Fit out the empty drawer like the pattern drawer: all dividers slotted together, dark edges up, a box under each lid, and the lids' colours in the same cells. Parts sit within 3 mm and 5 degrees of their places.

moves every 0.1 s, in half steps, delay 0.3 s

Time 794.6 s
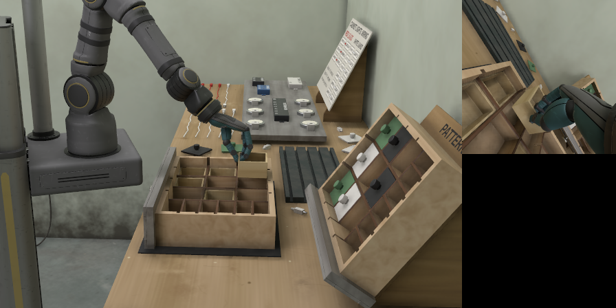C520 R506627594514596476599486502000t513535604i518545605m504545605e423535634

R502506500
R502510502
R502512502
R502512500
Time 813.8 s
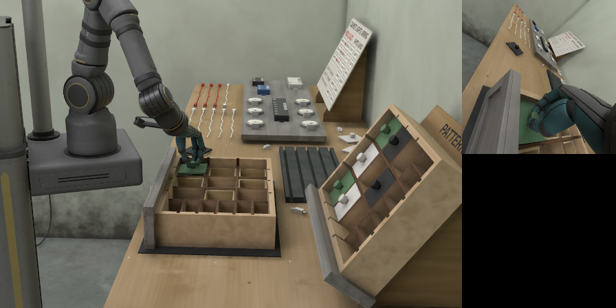C520 R477637614511599501561492579009t514527604i518551605m503549605e424535631

R500500502503500504500
R502502502503500507500
R502502502504500509500t499512496
R502504502
hold
R502504502
R502504500
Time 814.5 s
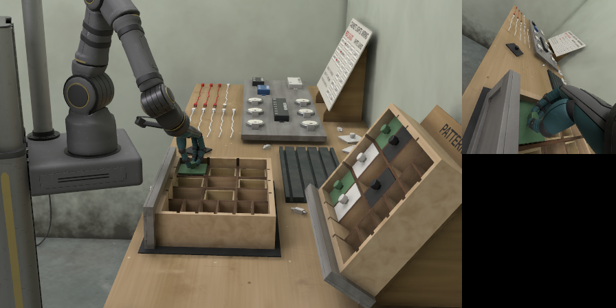C520 R477637614508600503561493579009t513527604i518551605m503549605e425536631

R502506500
Rt500513496
R502506500t500515495i500490496m500495498
R502500500t501518493i499488495m500494497
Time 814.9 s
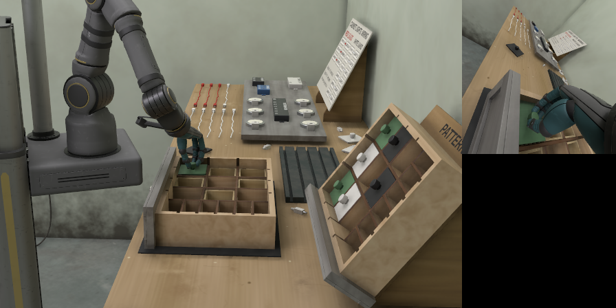C520 R477638614507600503562493579010t513527604i517550605m503549605e426536631

Ri499488495
hold
Rt501518494m501494498
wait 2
R502500500500500502500
R502500500501500504500
R500500500499500506500t500516494i500490496m500495497
R500502500t500512496i500492497m500496498
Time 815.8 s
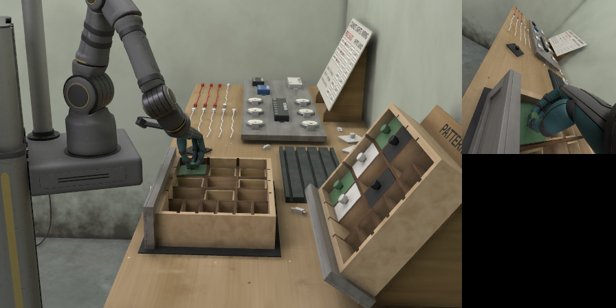C520 R477638614507600503561493579009t513527604i517550605m503548605e426536631

hold
R500504502
hold
R502504502
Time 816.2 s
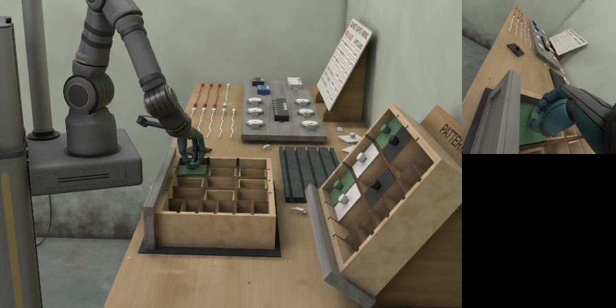C520 R477638614504600503562495579009t513527604i518550605m503549605e426536631

hold
R502502500
Rt500514495i499491496m501495498
Rt501516495i499489496m501494498
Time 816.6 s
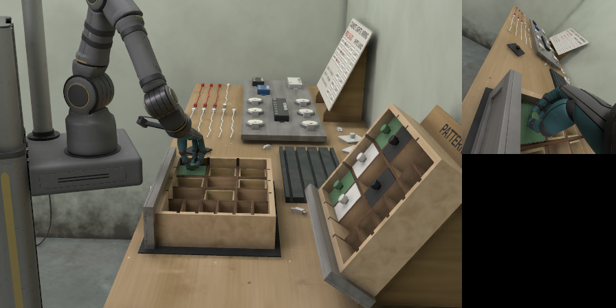C520 R477638614504600503562495579009t513527604i518550605m503549605e426536631

Rt501518493i499488495m501494497
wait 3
Rt500510497i499493498m500496499
Rt500501500i500499500m500499500
Rt500499500i500501500m500501500
Rt500499500i500501500m500502500
Rt500498500i500502500m500503500
Rt500498500i500503500m500503500
Rt500495500i500506500m500508500
Ri500505500m500506500
Rt500497500i500503500
hold
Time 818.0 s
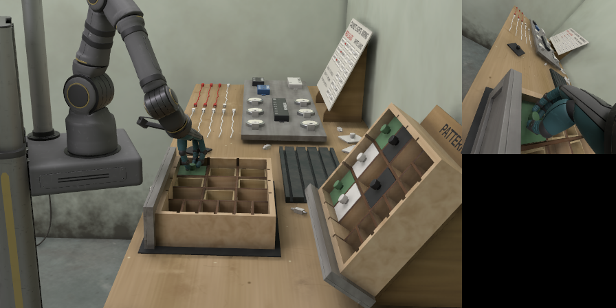C520 R477639614504600503562495579015t513525604i518553605m503552606e427536631

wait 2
R502494500
R502484500
R502476500
R500470500
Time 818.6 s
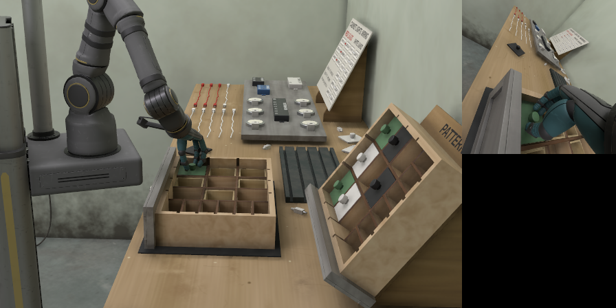C520 R477639614504600503562495579025t513521604i518558605m503558606e427536631

R500472500
R500478502
R502486502
hold
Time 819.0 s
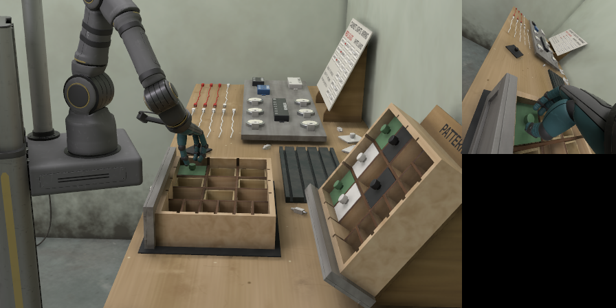C520 R477635614504600503562495578025t513521604i518558605m503558606e424535632

hold
hold
R501488504500492500500t500497500i500503500m500503499
R500478510500486502500
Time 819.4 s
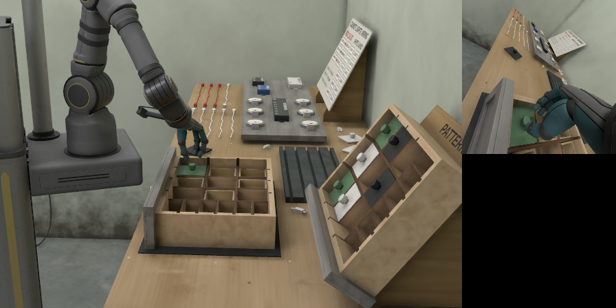C520 R477632614504600503562495579025t513521604i518558605m503558606e422535633

R500476533500478500500m500502500
R500482555500472502500
R501492581500464500500
R500496598500460500500
R500500610500458500500
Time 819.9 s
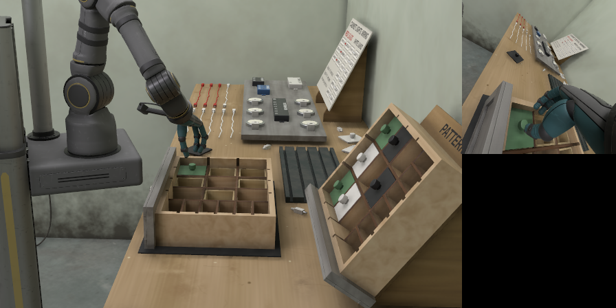C520 R477630616504600503556495583029t513518604i518560605m503560605e420534633

R499502612500458502500
R499504612500458502500
R499504612500460500500
R499504612500460500500
